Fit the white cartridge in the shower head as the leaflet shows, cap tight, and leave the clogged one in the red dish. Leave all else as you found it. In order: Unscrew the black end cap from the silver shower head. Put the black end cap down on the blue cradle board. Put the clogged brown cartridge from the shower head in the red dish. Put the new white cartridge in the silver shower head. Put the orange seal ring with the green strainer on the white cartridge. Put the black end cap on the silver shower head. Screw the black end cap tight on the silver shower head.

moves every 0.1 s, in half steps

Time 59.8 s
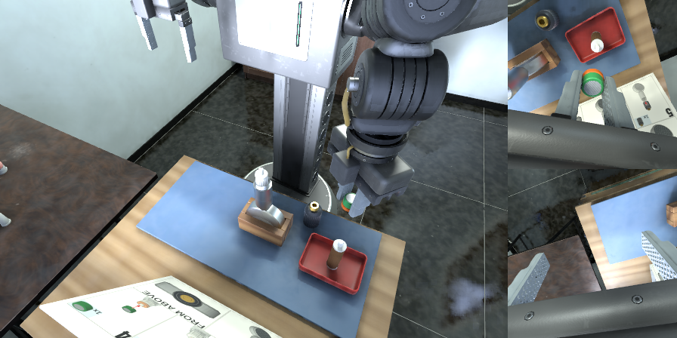C548 R451567400500600500584500445110e400497437 L533590316500600500537500407024e592510331

L428436546e438434524
L412466557e425460510
L402486564e418474502
L403500568e413484502
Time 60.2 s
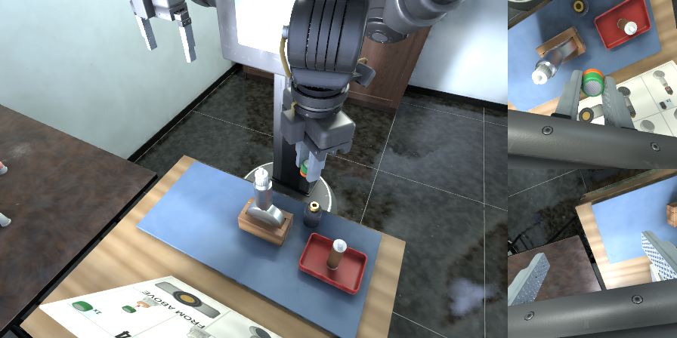C548 R450567400500600500584500445110e400497437 L518584326501600500537499407024e578500334

L406500569e414488504
L420504560e426492505
L436508547
L461516526
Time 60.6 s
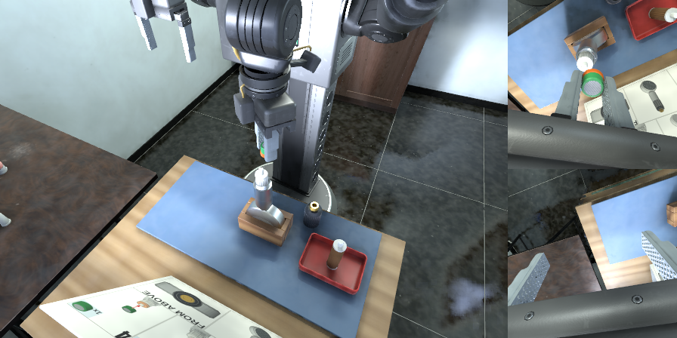C548 R450567400500600500584500445110e400497437 L501585339501600500537499407024e561498336

L483520512
L498516501
L502506499
hold
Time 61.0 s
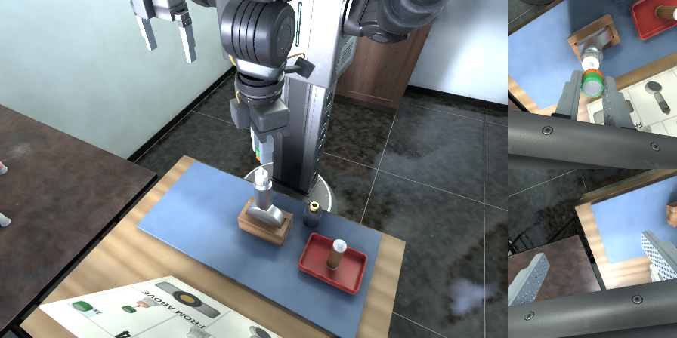C548 R450567400500600500584500445110e400497437 L499587340500600500537500407024e559500335

hold
hold
L496518502
L494536501
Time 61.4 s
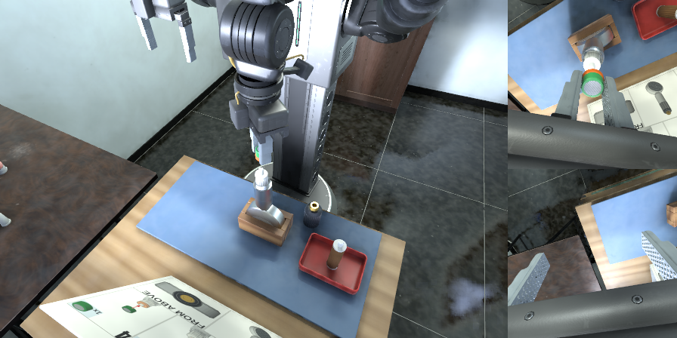C548 R450567400500600500584500445110e400497437 L499590341500600500537500407024e558500334

L496540500
L497530499
L500516500
hold
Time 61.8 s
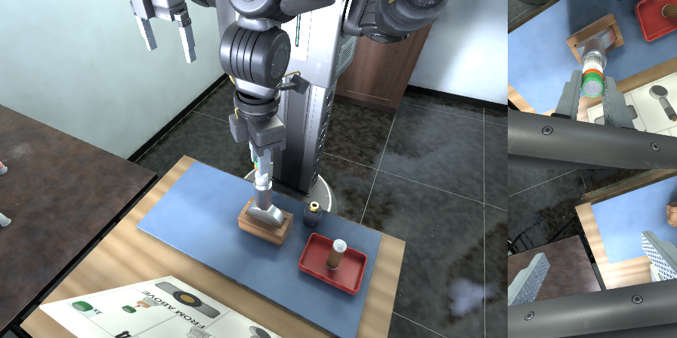C548 R450567400500600500584500445110e400497437 L498595340500600500537500407024e556504332

hold
L500500500
hold
L500502500
L500506500
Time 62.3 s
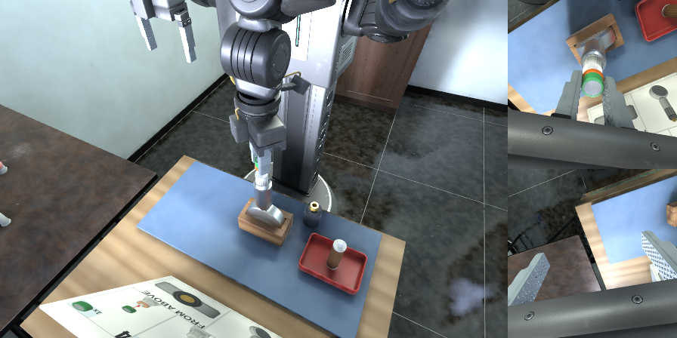C548 R450567400500600500584500445110e400497437 L498595340500600500537500407024e556505332

L499510498
L499512498
L499510498
L500510500
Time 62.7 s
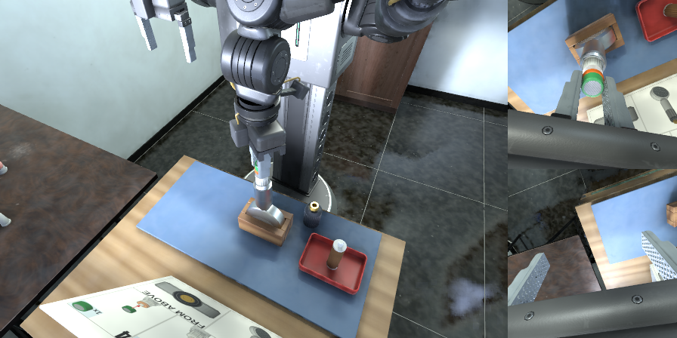C548 R450567400500600500584500445110e400497437 L498597340500600500537500407024e556506331

L501512502
L501512502
L501510502
L500504500
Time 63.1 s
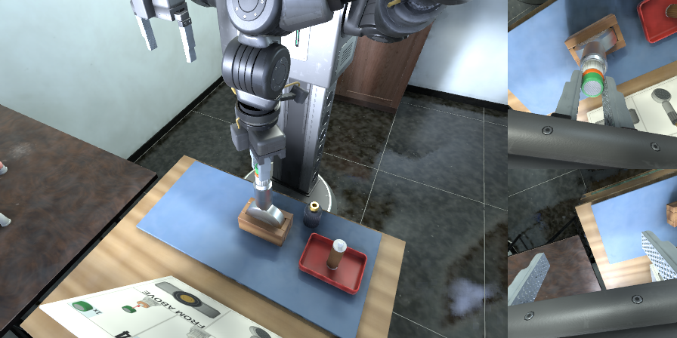C548 R450567400500600500584500445110e400497437 L498600340500600500537500407024e555507330

hold
hold
hold
L500500500500500500533
hold
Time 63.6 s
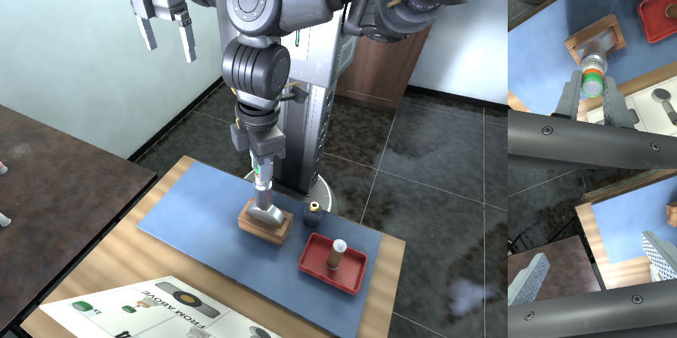C548 R450567400500600500584500445110e400497437 L498600340500600500537500407030e555508330

hold
hold
hold
hold
L500488500
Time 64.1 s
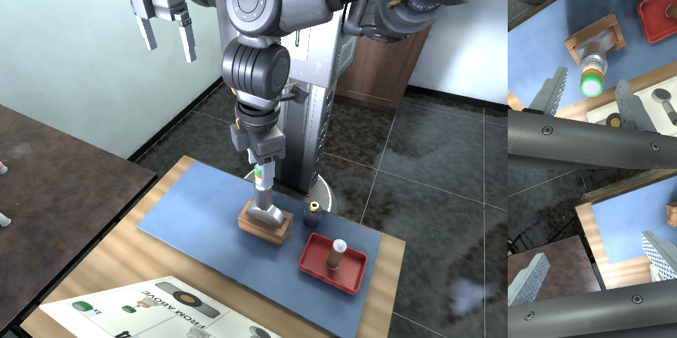C548 R450567400500600500584500445110e400497437 L498600340500600500537500407057e555508330

L500468500e507474515
L514450502
L541440508
L573452511
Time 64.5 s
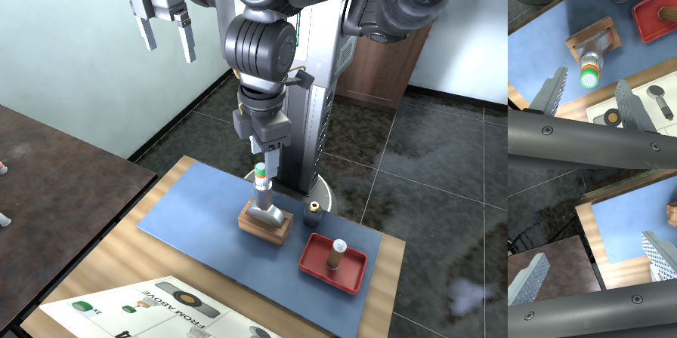C548 R450567400500600500584500445110e400497437 L501591340500600500537500407057e560502333

L597474511
L608508510
L603536508e592524494
L580564508e563538485
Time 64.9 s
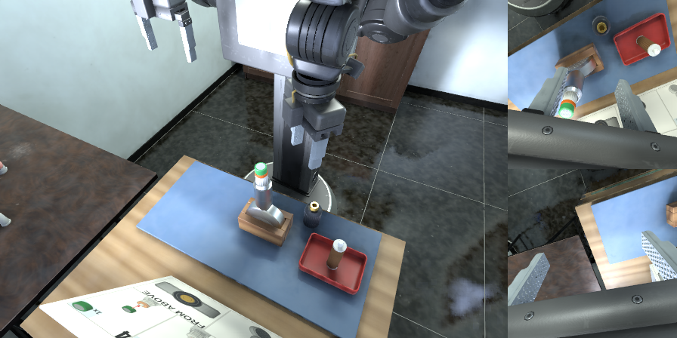C548 R451567400500600500584500445110e400497437 L522591342500600500537500407057e580503333

L546590505e523554472
L519608503e489568461
L504614500e470574459
L500604500e468570464
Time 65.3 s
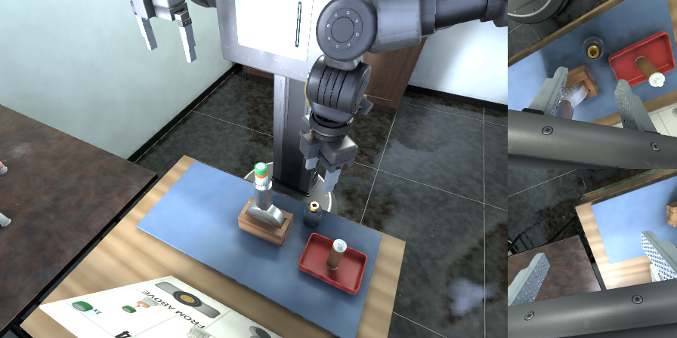C548 R450567400500600500584500445110e400497437 L528611343500600500537500407057e581516326

L498590501e472562471
L500566500
L500546500
L502526499
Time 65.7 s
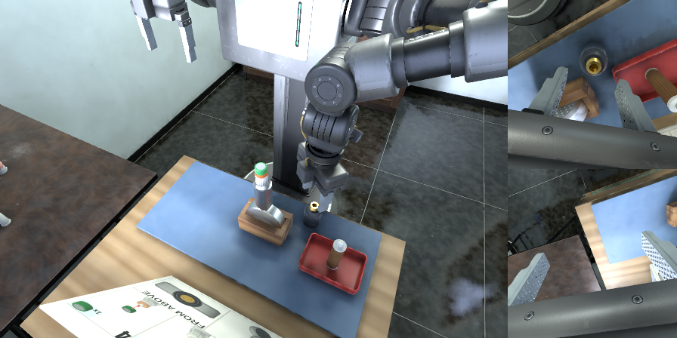C548 R450567400500600500584500445110e400497437 L528626343500600500537500407057e576526321

L502510499
L500502500
hold
hold
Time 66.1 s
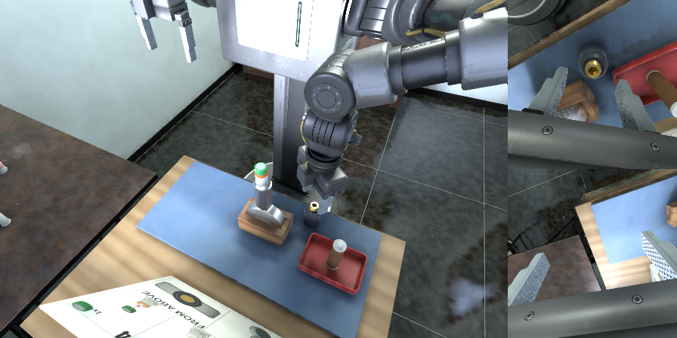C548 R450567400500600500584500445110e400497437 L528628343500600500537500407057e576528321

L503516501
L504536500
L504558500
L503570501e495572485
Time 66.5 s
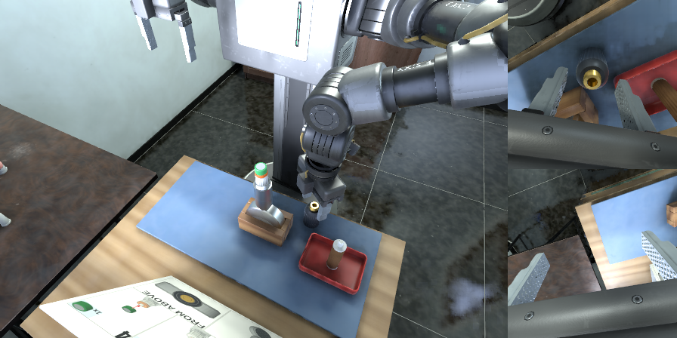C548 R450567400500600500584500445110e400497437 L529636343500600500537500407057e575533320

L503566501e501574487
L503556501e500558491
L500540500e498532495
L501528502
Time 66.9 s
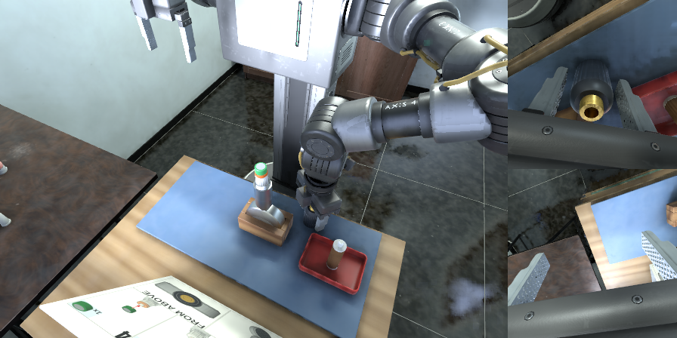C548 R450567400500600500584500445110e400497437 L529647343500600500537500407057e574545318

L500514500
hold
hold
hold
L500498500500500500460
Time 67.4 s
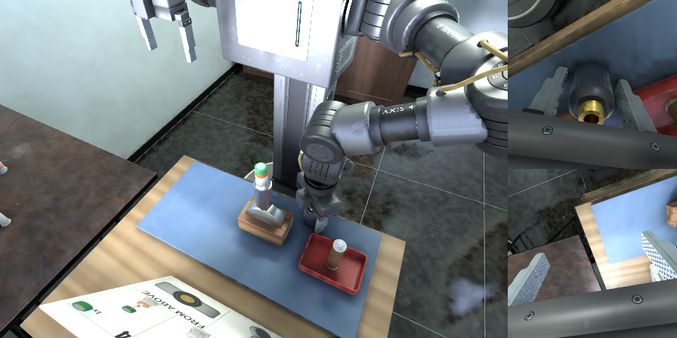C548 R450567400500600500584500445110e400497437 L529648343500600500537500407057e574546317

L500498500500500500460
L500500500500500500460
L500500500500500500460
L500500500500500500490
L500500500500500500490
L500490500500500500490
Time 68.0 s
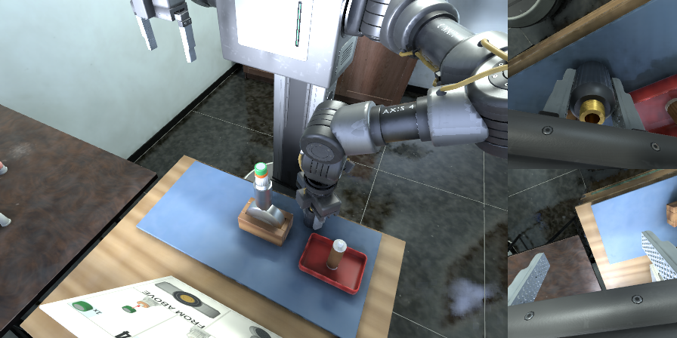C548 R450567400500600500584500445110e400497437 L529648343500600500537500407039e574546318

L500468500
L500438500
L499410503
L499394503e519414518
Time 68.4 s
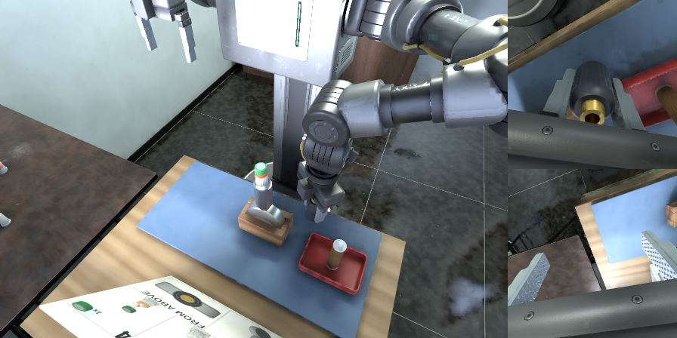C548 R450567400500600500584500445110e400497437 L529637343500600500537500407039e576538319

L500386500e526406523
L502384499
L502384499
L500384500
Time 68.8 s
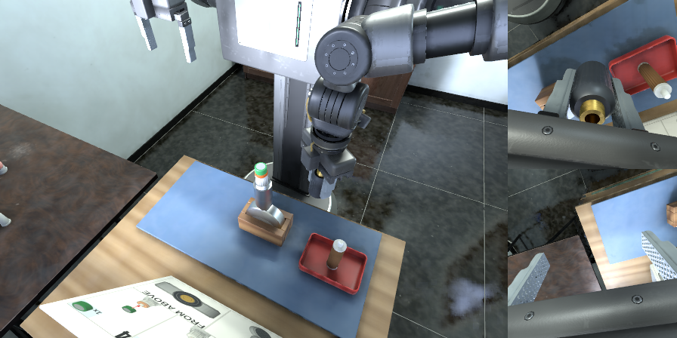C548 R450567400500600500584500445110e400497437 L529613343500600500537500407039e582520324

L502386499
L497388499e523418547
L490388498e514410555
L468398497e487420548
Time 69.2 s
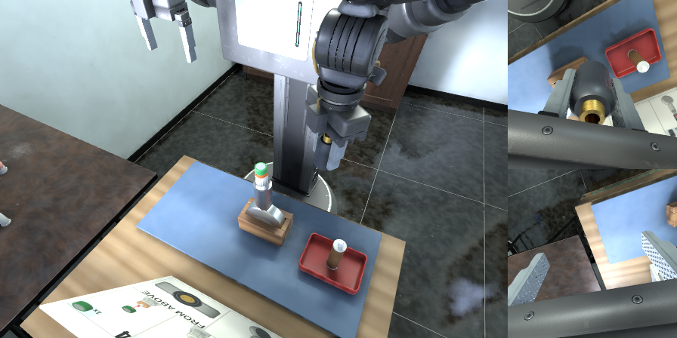C548 R450567400500600500584500445110e400497437 L529590342500600500537500407039e588504333

L438420495e454444530
L412450489e420462512
L395478486e401478503
L395496486
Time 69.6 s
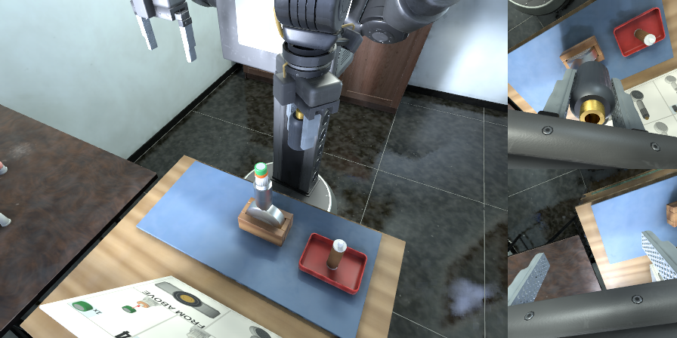C548 R450567400500600500584500445110e400497437 L513578341501600501537500407039e574495338

L413506491
L438512495
L469520499
L489520500
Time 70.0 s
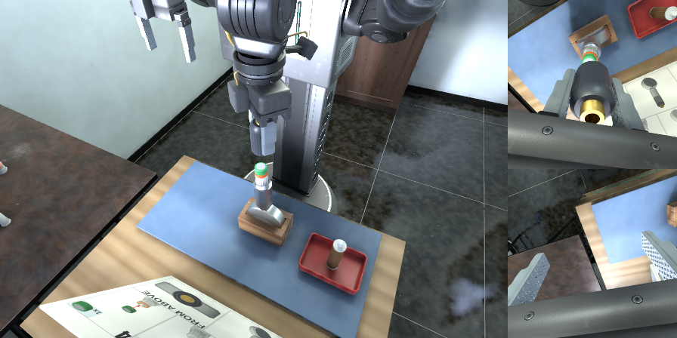C548 R450567400500600500584500445110e400497437 L500580340501600500537500407039e560496337

hold
hold
hold
hold
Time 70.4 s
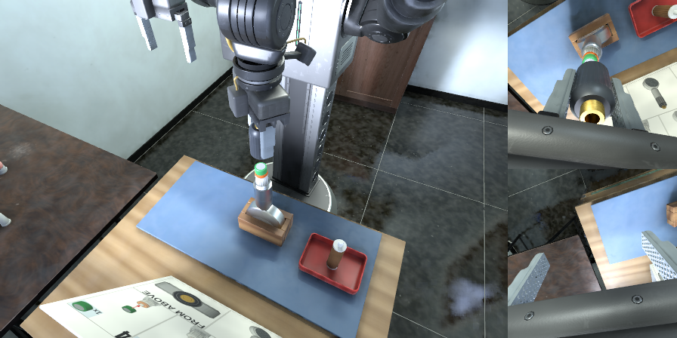C548 R450567400500600500584500445110e400497437 L499582340500600500537500407039e560497337

L499518503
L496538502
L496554502
L497554499e488526483
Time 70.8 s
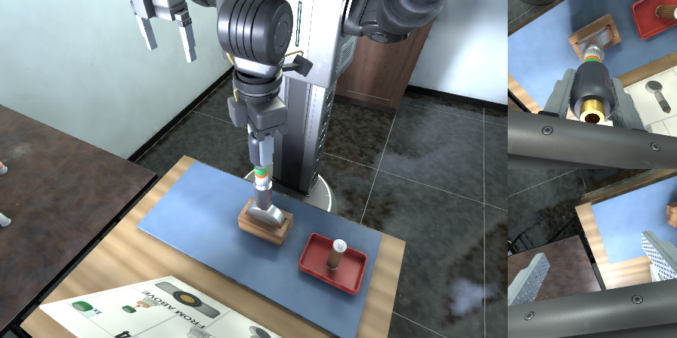C548 R450567400500600500584500445110e400497437 L499588340500600500537500407039e558501334

L500544500
L501528502
L501514502
hold
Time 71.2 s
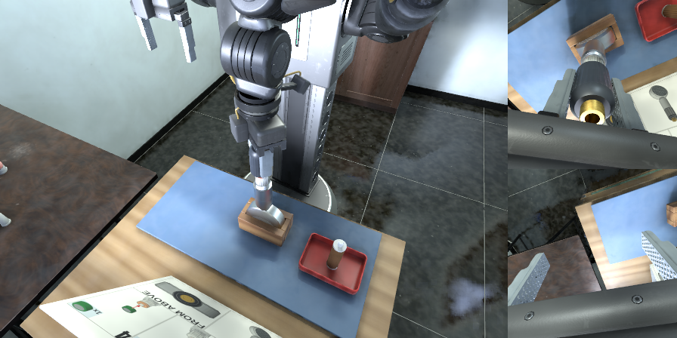C548 R450567400500600500584500445110e400497437 L499595340500600500537500407039e556504332

hold
hold
L501510497
L501524497
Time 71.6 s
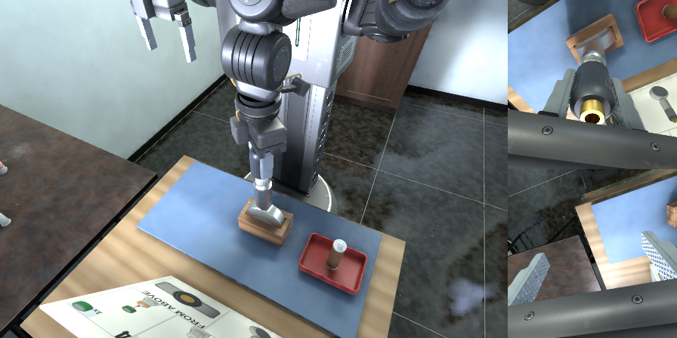C548 R450567400500600500584500445110e400497437 L499597340500600500537500407039e556505332

L501534497
L500532500
L500526500
L498518501
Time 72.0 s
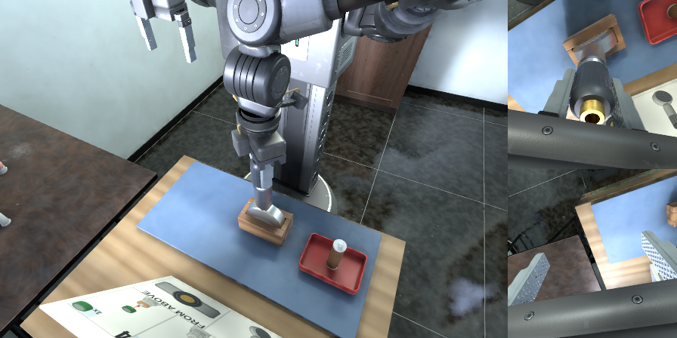C548 R450567400500600500584500445110e400497437 L499603340500600500537500407039e555509330

L498510501
hold
hold
hold
L500500500
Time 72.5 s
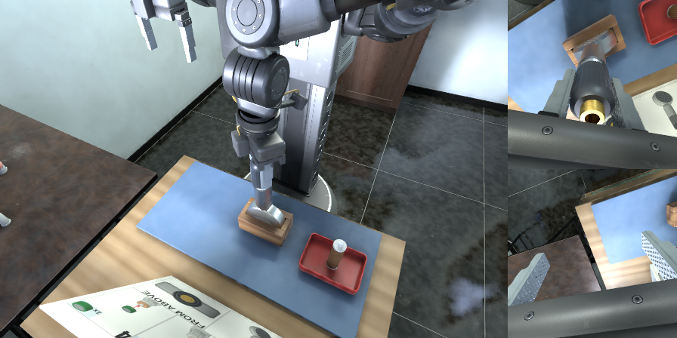C548 R450567400500600500584500445110e400497437 L499603340501600500537500407039e554509330

L501496502
L501494502
L503496501
L503504501
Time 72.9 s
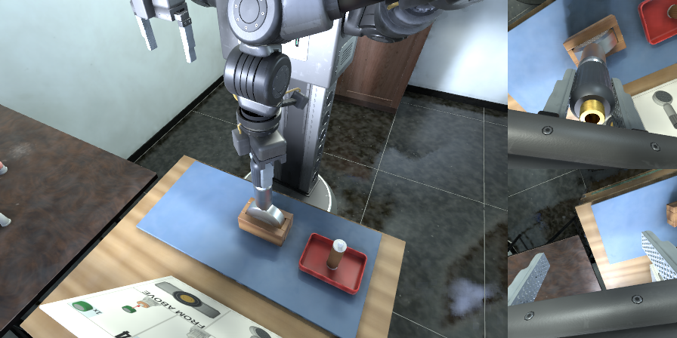C548 R450567400500600500584500445110e400497437 L499602340500600500537500407039e555509330

L503510501
L500510500
L500504500
hold
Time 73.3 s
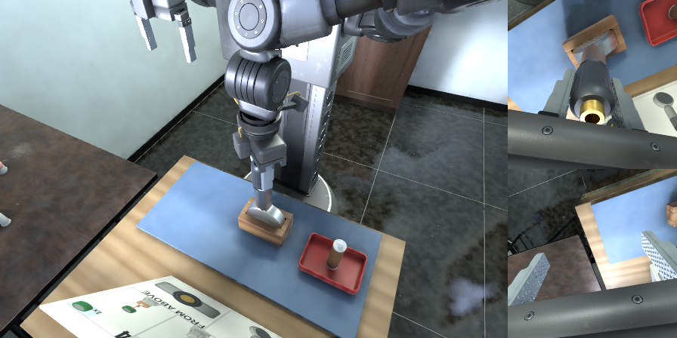C548 R450567400500600500584500445110e400497437 L499604340500600500537500407039e555510329

hold
hold
hold
hold
L502500499
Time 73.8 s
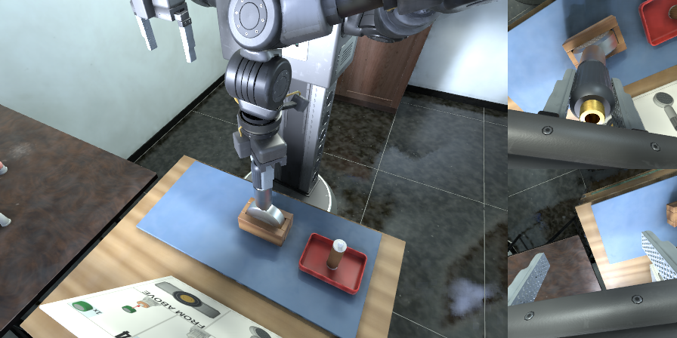C548 R450567400500600500584500445110e400497437 L499604340500600500537500407039e555510329

L504500498
L504502498
L504506498500506500500
L502506499498542501500e497494503
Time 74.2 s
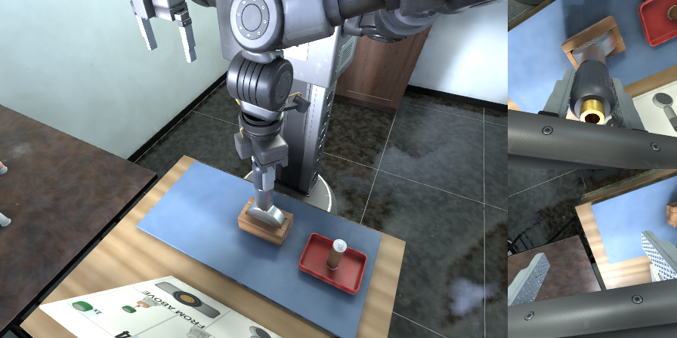C548 R450567400500600500584500445110e400497437 L500604340500600500536500407039e555510329

L498502501500584500500
L497502499500606500500
L497502499500610500500e498492505
L499502498501610502500
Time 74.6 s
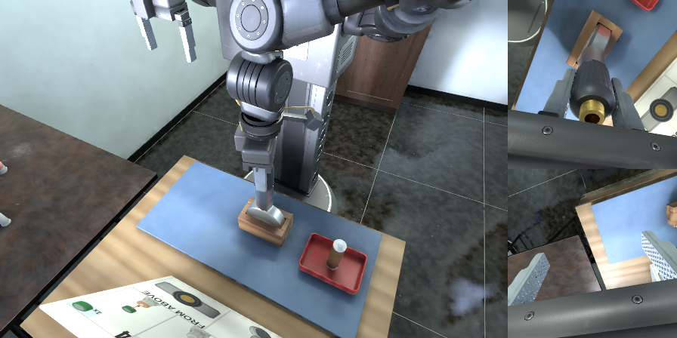C548 R450567400500600500584500445110e400497437 L500604340501600500472500404039e555509330

L499502498501610502500e499490507
L497502499499610503500
L498502501499612503500
L498502501499610503500e498490505
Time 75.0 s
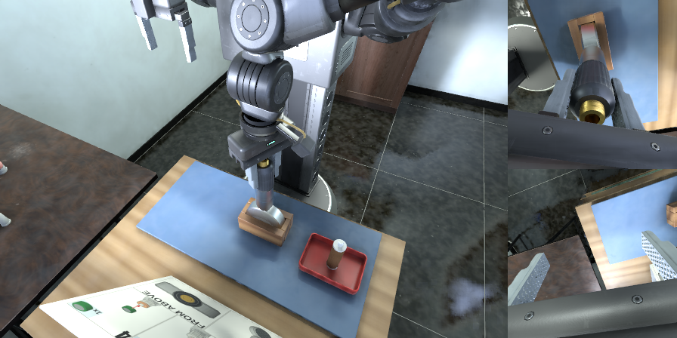C548 R450567400500600500584500445110e400497437 L500604340501600500413501451039e554507331

L499502498501610502500
L499502498501610502500
L499502498499610503500e499490507
L497502499499610503500
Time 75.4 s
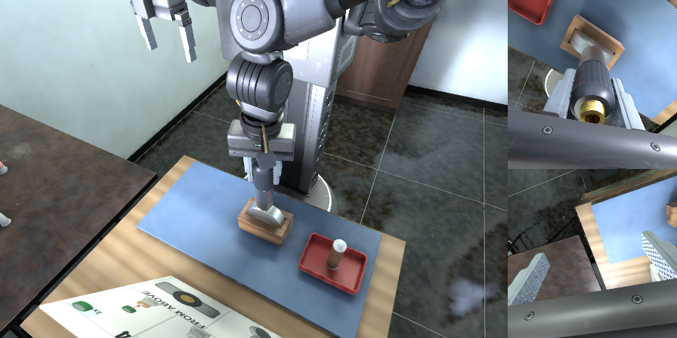C548 R450567400500600500584500445110e400497437 L500605340501600500403501526039e553504332

L497502499501610502500
L497502499501612502500e506510493
L497502499501610502500
L497502499499610503500
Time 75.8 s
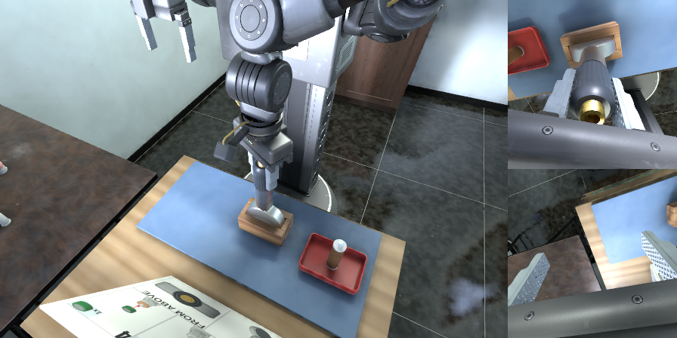C548 R450567400500600500584500445110e400497437 L500605340501600500449501586039e553505333

L498502501502610504500
L498502501501610502500
L497502499501610502500e506506495
L497502499501610502500
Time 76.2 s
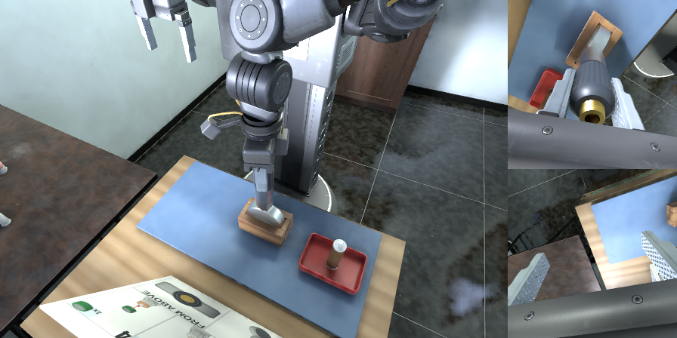C548 R450567400500600500584500445110e400497437 L500605340501600500524500597039e553504333

L500502500501610502500
L500502500501610502500
L498502501501610502500
L498502501501610502500
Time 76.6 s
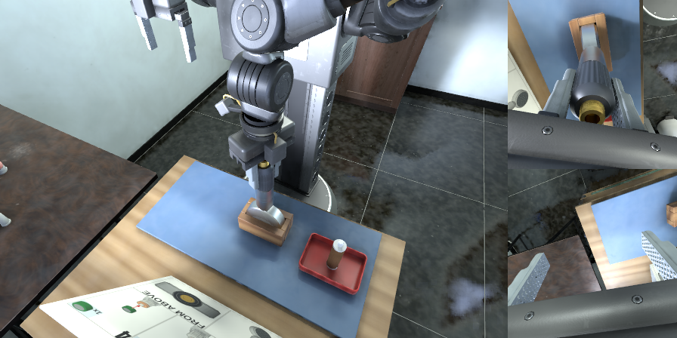C548 R450567400500600500584500445110e400497437 L500605340501600500585500553039e553504333

L498502501501610502500e499490507
L497502499501610502500
L497502499501602502500
L499502498501568502500
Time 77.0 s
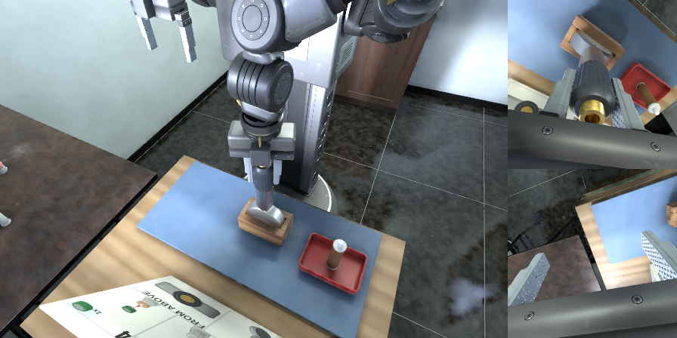C548 R450567400500600500584500445110e400497437 L500605340501600500598499480039e553502334

L499502498501528502500
hold
hold
L500500500500500500500
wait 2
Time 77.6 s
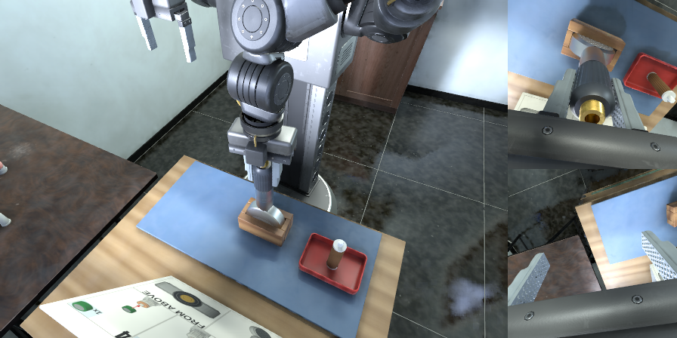C548 R450567400500600500584500445110e400497437 L500605339501600500595499467039e553502334

hold
L500500500500500500520
hold
hold
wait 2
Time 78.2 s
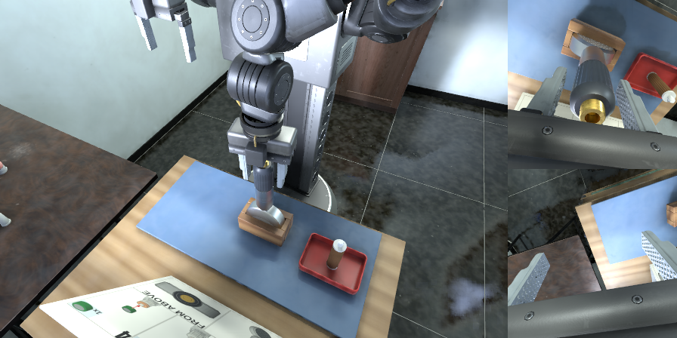C548 R450567400500600500584500445110e400497437 L500605339501600500595499467059e553502334

hold
L500500500500496500500
L498500501501464502500
L498502501501422502500
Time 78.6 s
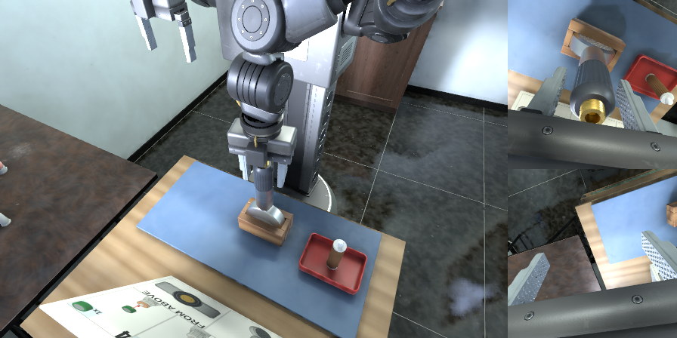C548 R450567400500600500584500445110e400497437 L500605339500600500597500476059e553502334

L500502500500396500500
L502500499499392498500e500506496
L501500502500390500500
L501500502500390500500
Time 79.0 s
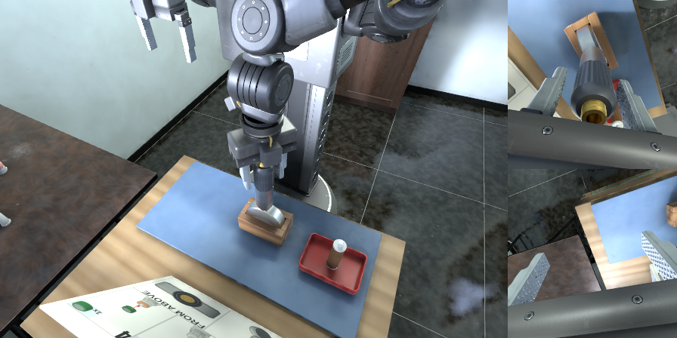C548 R450567400500600500584500445110e400497437 L500605340500600500588500548059e554504333

L501500502500388500500e502508495
L500500500500390500500
L500500500500390500500
L500500500500390500500
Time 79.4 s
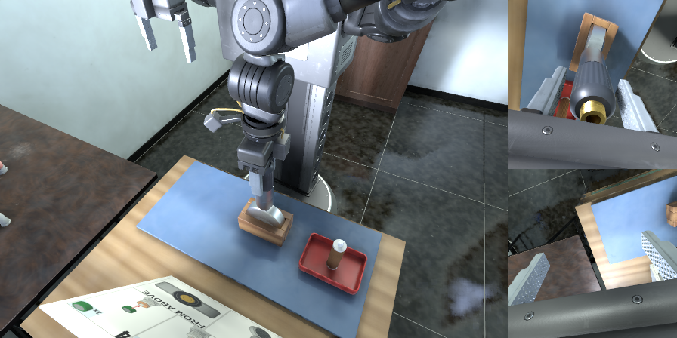C548 R450567400500600500584500445110e400497437 L500605340500600500528500596059e555507331

L500500500500390500500e501506497
L500500500499390498500
L498498501499390498500
L498498501500390500500
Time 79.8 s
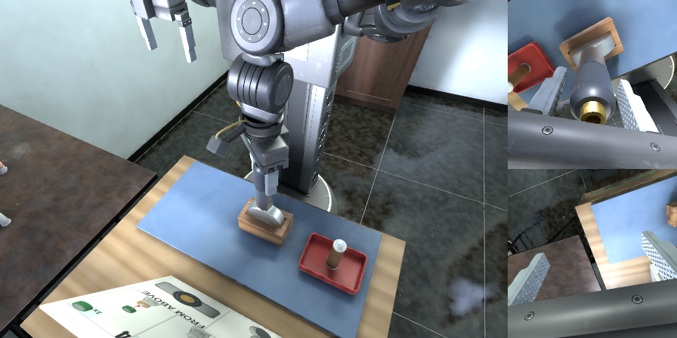C548 R450567400500600500584500445110e400497437 L500605340500600500453500588059e554508330

L500500500500390500500
L502500499500390500500e503506497
L502500499500392500500
L500498500500390500500
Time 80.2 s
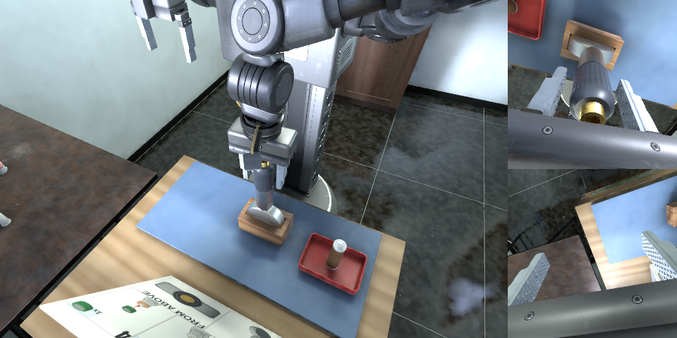C548 R450567400500600500584500445110e400497437 L500605339500600500405500531059e555510329

L501500502500390500500
L500500500500390500500e499506498
L500502500499390498500
L498500501500390500500
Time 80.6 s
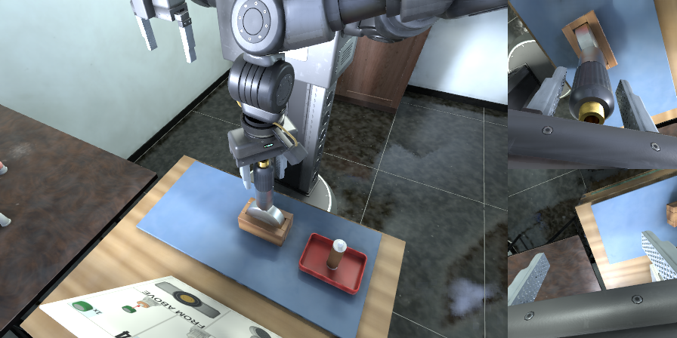C548 R450567400500600500584500445110e400497437 L500605339500600500411500455059e556512328

L499500503500390500500
L500500500500394500500e501506497
L500500500500424500500
L500500500500466500500
